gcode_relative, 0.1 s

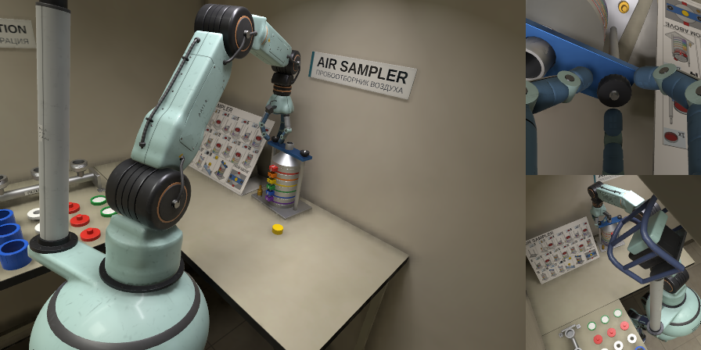R 536 -16 234, 0 0 -100, 48 88 1, 41, tips 0 -28 146, 25 14 146, -25 14 146. Base. Camera -434 -408 586, 82 36 -43, 44 -89 10

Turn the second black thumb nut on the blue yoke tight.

G91 G1 X0.0 Y0.0 Z0.0 A0.0 B-0.1 C11.3 S40.9
